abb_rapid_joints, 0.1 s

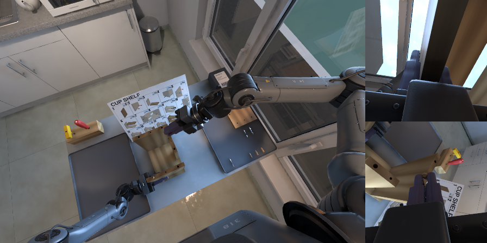R joints 61 58 -82 128 -36 0 -5, 373 -38 402, 8 80 -60, 44 51 74, 6. L joints 29 33 -117 63 43 56 -129, 247 59 126, 0 -100 2, 100 0 0, 20. Torso joints 657. Base. Camera 208 -21 962, 30 -13 -94, -40 -92 0
T_ROB_R: MoveAbsJ [61.0,58.4,-81.7,127.5,-35.6,-0.5,-4.6], vmax, fine, tool0;
T_ROB_R: g_MoveTo 6.4;
T_ROB_L: MoveAbsJ [29.2,32.8,-117.3,63.3,43.4,55.7,-128.7], vmax, fine, tool0;
T_ROB_L: g_MoveTo 20.3;
Set_torso [656.5];
Set_base [0.0,0.0,0.0];

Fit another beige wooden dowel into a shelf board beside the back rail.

T_ROB_R: MoveAbsJ [64.7,55.9,-82.9,128.1,-42.2,1.5,4.6], vmax, fine, tool0;
T_ROB_R: g_MoveTo 5.0;
T_ROB_L: MoveAbsJ [29.3,32.8,-117.4,63.4,43.3,55.5,-128.6], vmax, fine, tool0;
T_ROB_L: g_MoveTo 0.0;
Set_torso [658.2];
Set_base [-0.1,0.0,0.0];
